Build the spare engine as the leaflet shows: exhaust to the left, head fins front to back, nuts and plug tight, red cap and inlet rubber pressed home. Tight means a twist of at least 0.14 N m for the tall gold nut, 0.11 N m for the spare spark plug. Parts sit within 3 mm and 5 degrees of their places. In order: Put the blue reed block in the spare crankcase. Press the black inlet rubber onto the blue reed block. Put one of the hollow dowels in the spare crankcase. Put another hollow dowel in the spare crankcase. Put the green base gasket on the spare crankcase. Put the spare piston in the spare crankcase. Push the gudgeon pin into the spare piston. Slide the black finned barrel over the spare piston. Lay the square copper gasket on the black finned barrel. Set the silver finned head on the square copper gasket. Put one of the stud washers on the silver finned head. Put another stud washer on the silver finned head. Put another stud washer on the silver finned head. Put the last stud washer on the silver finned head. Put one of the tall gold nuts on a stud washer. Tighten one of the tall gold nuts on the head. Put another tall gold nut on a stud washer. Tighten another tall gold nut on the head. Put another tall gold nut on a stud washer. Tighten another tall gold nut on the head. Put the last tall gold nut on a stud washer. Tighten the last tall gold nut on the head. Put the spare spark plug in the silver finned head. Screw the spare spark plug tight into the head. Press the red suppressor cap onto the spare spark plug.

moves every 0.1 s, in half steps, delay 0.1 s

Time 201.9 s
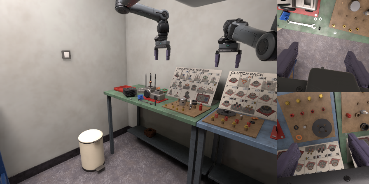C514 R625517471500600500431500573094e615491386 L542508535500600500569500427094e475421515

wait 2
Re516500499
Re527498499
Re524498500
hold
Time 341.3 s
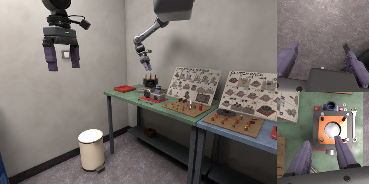C514 R521536601530591470450488414046e556425616 L434508386500600500530500595094e484421337

R476578593514460535500
R477590585515462529500e485520495
R476596579518466527500e477528494
R479598575518468525500e471540491
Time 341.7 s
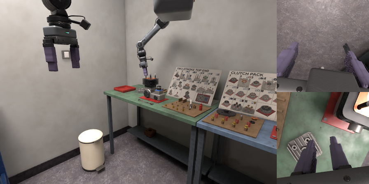C514 R516555620514598486479489403015e553430615 L434508386500600500530500595094e484421337

R482600570517468521500
R480598568517468521500
R485574550515476517500
R496538526509488508500
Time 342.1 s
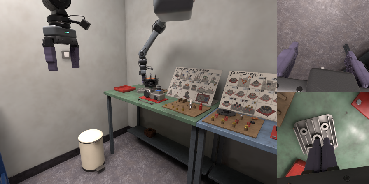C514 R512574634501600499502499400006e546442611 L434508386500600500530500595094e484421337

R499514508
hold
hold
R502500500
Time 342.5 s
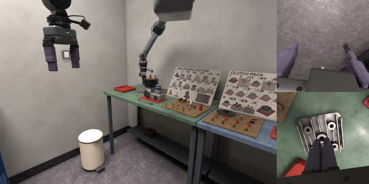C514 R512576635500600500504500400006e545443610 L434508386500600500530500595094e484421337

hold
R490512500
R469534501
R455550502
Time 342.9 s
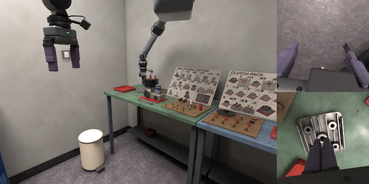C514 R509579636500600500504500400006e541447608 L434508386500600500530500595094e484421337

R453554504
R465546504
R484532499502502500500
R498522502
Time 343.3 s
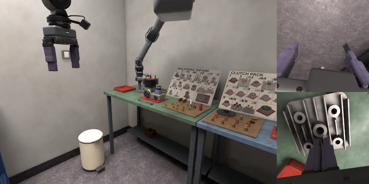C514 R502589636500600500503500400006e530460596 L433508385500600500530500595094e484421337

R502520502
R498516500
hold
hold
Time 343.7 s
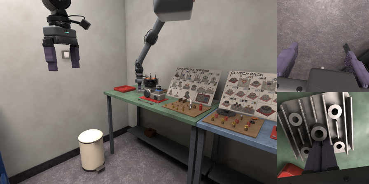C514 R502592636500600500503500400006e527465591 L434508385500600500530500595094e484421337

R502500502
R500502500500500500494
hold
hold
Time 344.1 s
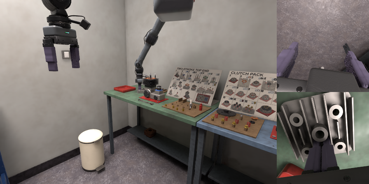C514 R502592636500600500503500400006e527466591 L434508386500600500530500595094e484421337

hold
R500498500
hold
hold
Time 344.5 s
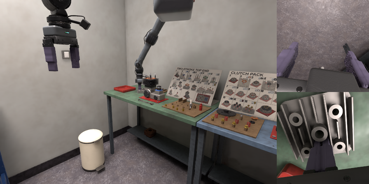C514 R502592636500600500503500400003e527465591 L434508386500600500530500595094e484421337

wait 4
R498496502
hold
R499498504500500500500
hold
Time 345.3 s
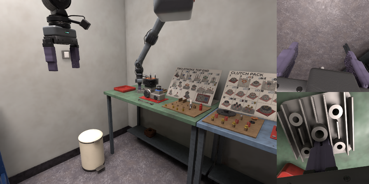C514 R502592636500600500503500400003e527465591 L434508386500600500530500595094e484421337

R500494502
R500478502
R502458500
R506440491500494500500
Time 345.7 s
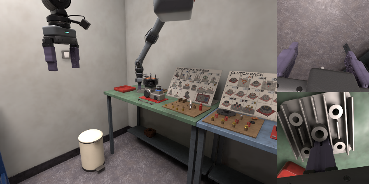C514 R502588636500600501503501400003e531459598 L434508385500600500530500595094e484421337

R509426473498490500500e568426567
R510420465498488498500
R509410461498486500500
R510398453498484500500
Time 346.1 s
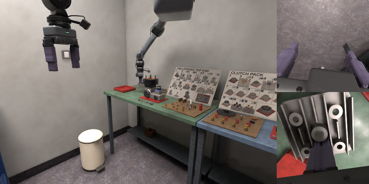C514 R504571629500600501512501401003e546442611 L434508385500600500530500595094e484421337

R517392450498482500500
R515392450498482500500
R517394448498482498500
R516398442498480500500
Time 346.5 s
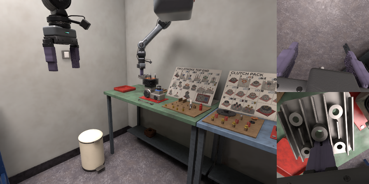C514 R507547618500600501526501403003e561426615 L434508386500600500530500595094e484421337

R521414427498474500500
R528434411498468498500
R530460396498464498500
R533482390500462500500
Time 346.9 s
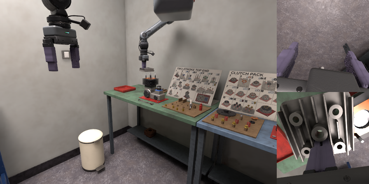C514 R513532599500600500548500412003e570418615 L434508386500600500530500595094e484421337

R534494386500460500500
R533496394498462498500
R519502436498478498500
R508510479
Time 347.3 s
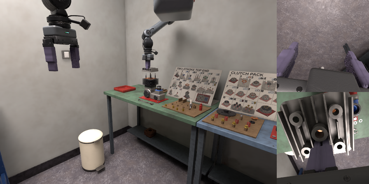C514 R520532577500600500568500427003e569420615 L434508385500600500530500595094e484421337

R502508502500500500500
hold
hold
hold
R500506500502500498500
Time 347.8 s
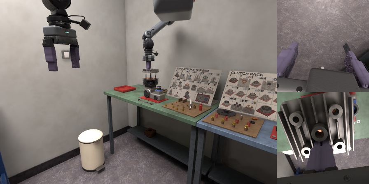C514 R520533577499600499568500427003e569421615 L434508386500600500530500595094e484421337

R500514500
R500512500
R500506502
R500502502
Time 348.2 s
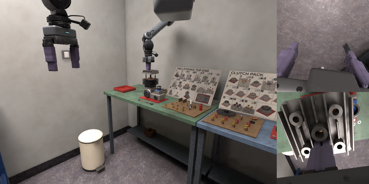C514 R520536577500600500568500427003e568423615 L434508386500600500530500595094e484421337

R500502500
hold
R500500500
hold
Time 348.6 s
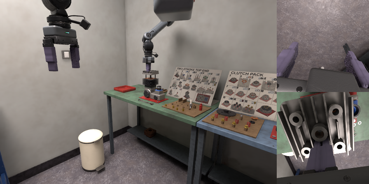C514 R520537578500600500569500427003e567423615 L434508386500600500530500595094e484421337

hold
R500522500
R500546500
R498542500e478522498
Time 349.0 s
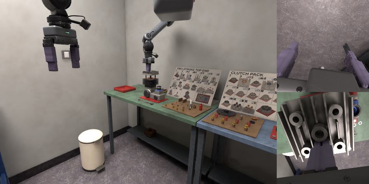C514 R520541577500600500569500427003e565426615 L434508386500600500530500595094e484421337

R498528502500500500514e484512499
R498512502500500500506e492504501
R500502500
hold
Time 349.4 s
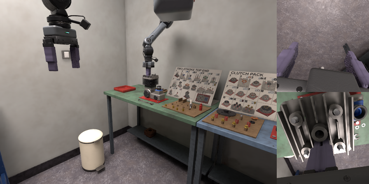C514 R520547578500600500569500427010e563427615 L434508386500600500530500595094e484421337

R500500500500500500497
hold
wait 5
R500502500
hold
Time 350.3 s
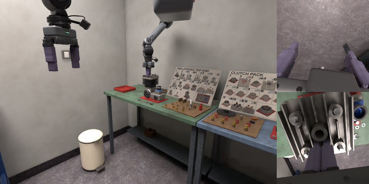C514 R520547577500600500569500427005e563427615 L434508386500600500530500595094e484421337

hold
hold
R500476498
R500452498500500500515
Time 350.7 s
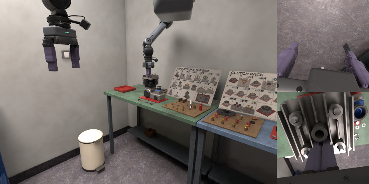C514 R520545577500600500569500427005e564426615 L434508386500600500530500595094e484421337

R500440502
R502442500
R500464500
hold
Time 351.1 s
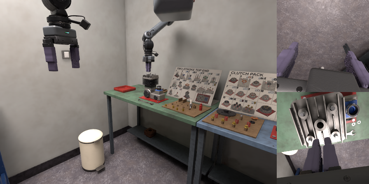C514 R520533578500600500569500427020e568421615 L434508386500600500530500595094e484421337

hold
hold
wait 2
B497502497
B490506486
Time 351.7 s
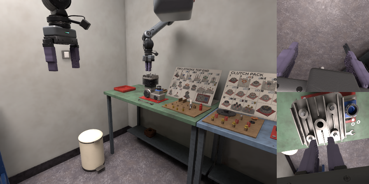C514 R520533577500600500568500427020e569421615 L433508386500600500531500595094e484421337

B481512471
B471519457
B464524445
B458528437
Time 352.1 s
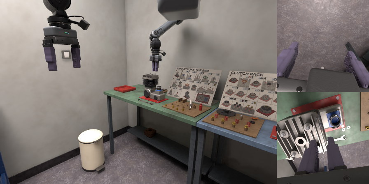C514 R543533568500600500559500419020e596421600 L433508389500600500542500591094e476421335

B455530432
B455531430
B456530432
B460527438
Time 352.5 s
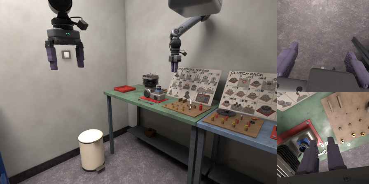C514 R578534547500600500540500408020e636421566 L432508395500600500561500580094e463421333

B465523447
B472518458
B481512471
B492505486
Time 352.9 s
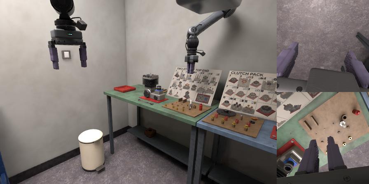C514 R598534529500600500528500404020e658421541 L433508399500600500571500571094e455421333

hold
hold
hold
hold
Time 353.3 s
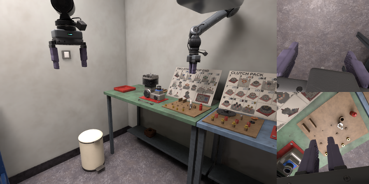C514 R598534530500600500527500404020e658421541 L432508400500600500571500570094e454421334

hold
R511520496500460500500
R524540490500420500500
R529548487500410500500
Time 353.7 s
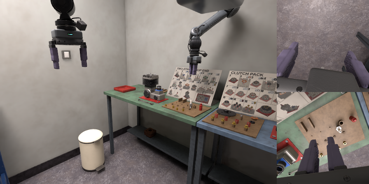C514 R601538528500600500555500416020e659422540 L433508400500600500571500570094e454421334

R529546487500408500500
R528546489500408500500
R528546489500408500500
R528546489502408500500
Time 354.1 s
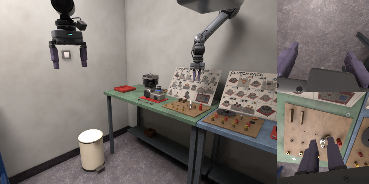C514 R607549526500600500596500472020e659425540 L433508400500600500571500570094e454421334

R528546489502408500500
R528544489500408502500
R528544489500408500500
R526546488500408500500e487518506
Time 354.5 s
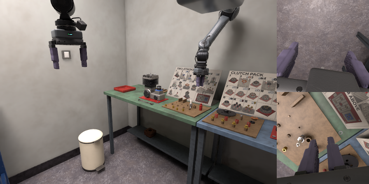C514 R613559523500600500591500541020e658429539 L433508400500600500571500570094e454421334

R526546488500408500500
R526544490500408500500
R529546487500408500500
R526546488500408502500
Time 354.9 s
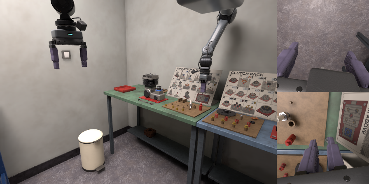C514 R619570521500600500542500591020e654434540 L433508400500600500571500570094e454421334

R528546489500408500500
R528546489500408500500e477528504
R526544488500406500500e473530505
R526542490502408500500
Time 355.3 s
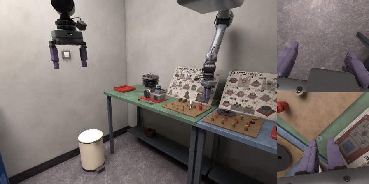C514 R625580518500600500472500596020e650441541 L433508400500600500571500570094e454421334

R524538490500416500500
R516524493500448500500
R507510497500482500500
R502504498
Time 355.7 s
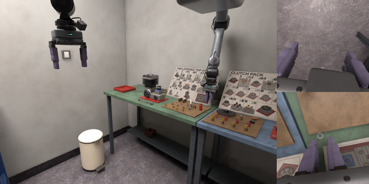C514 R629586517500600500436500577020e646445541 L433508400500600500571500570094e454421333

hold
R500500500
hold
hold
hold
R500500502
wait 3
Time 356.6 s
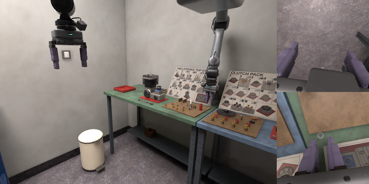C514 R629586517500600500436500577020e646445541 L433508400500600500571500570094e454421333

R508526501
R516552503
R510546500
R502528500
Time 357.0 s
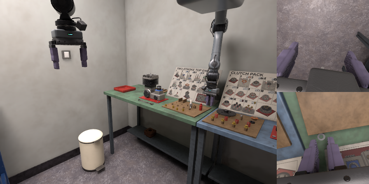C514 R631594517500600500436500577020e643452539 L433508400500600500571500570094e454421333

R500514502
hold
hold
R500500500500500500495
R500500500
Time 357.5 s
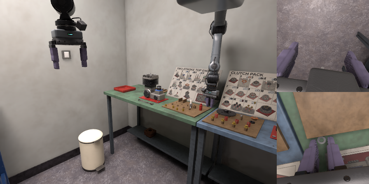C514 R631596517500600500436500577020e642453538 L433508400500600500571500570094e454421333

hold
R500500500500500500505
hold
R500500500
hold
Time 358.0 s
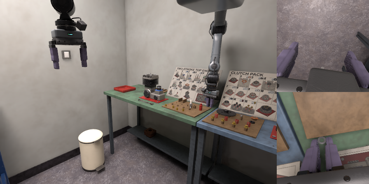C514 R631596517500600500436500577015e642453538 L433508400500600500571500570094e454421333

hold
hold
hold
R500502500500500500485
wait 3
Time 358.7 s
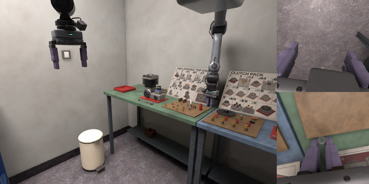C514 R631596517500600500436500577014e642453538 L433508400500600500571500570094e454421333

hold
hold
hold
hold
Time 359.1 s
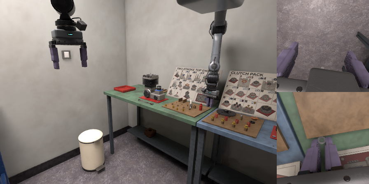C514 R631596517500600500436500577014e642453538 L433508400500600500571500570094e454421333

R500482500
R495460503
R476442522500502500500
R448432540500506500500
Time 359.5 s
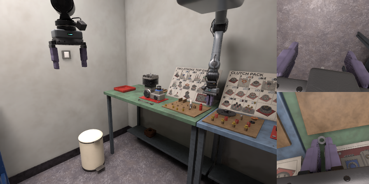C514 R629588519500600500436500577014e645446540 L433508400500600500571500570094e454421333

R428436552500510500500
R419444559500512500500
R416448560498512500500
R416450562500510500500e476478520
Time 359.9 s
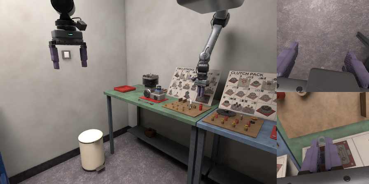C514 R612574531500600500443500582014e646437544 L433508400500600500571500570094e454421333

R416450564500510500500
R414448562500510500500
R418450561500512498500
R416450562500512498500
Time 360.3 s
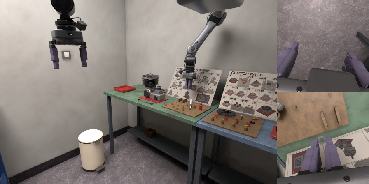C514 R593563545500600500450500587014e639434548 L433508400500600500571500570094e454421334

R414448562500510500500
R418448563500510500500
R418450563500510500500
R416450562500510500500e438488520
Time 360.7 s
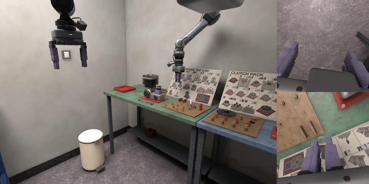C514 R574551560500600500457499590014e629432553 L433508400500600500571500570094e454421334

R416450560500512500500
R416450562500512500500
R416454562500510500500
R414458564500510500500
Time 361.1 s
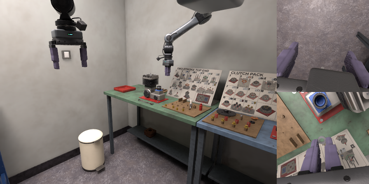C514 R555540573500600500465500594014e614430556 L433508400500600500571500570094e454421334

R409468565500512500500
R409480567500512500500
R414488562500510498500
R421494557500510498500e374504468
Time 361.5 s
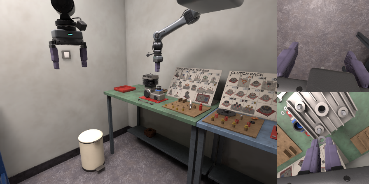C514 R536535588500600499473501596014e590431554 L433508400500600500571500570094e454421334

R444502543502508500500e402502471
R476510522
R499512508
hold
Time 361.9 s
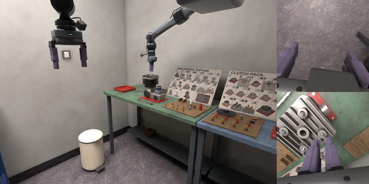C514 R528537593500600500477500597014e576432549 L433508400500600500571500570094e454421334

R502502500
hold
hold
hold
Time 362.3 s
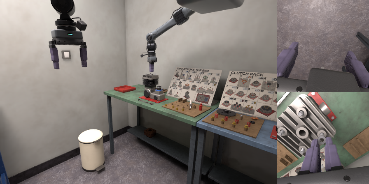C514 R528537593500600500477500597014e576432549 L433508400500600500571500570094e454421333

R500508500
R500516500
R500514498
R500510500
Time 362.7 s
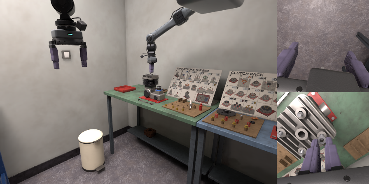C514 R528539593500600500477500597014e575434548 L432508400500600500571500570094e454421333

R500508502
R500506500
R500504500
hold
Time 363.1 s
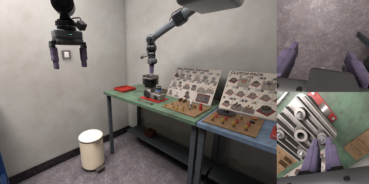C514 R528541593500600500477500597014e574435548 L433508400500600500571500570094e454421333

hold
hold
R500506500
R500510500500500500515
R500508498500500500506
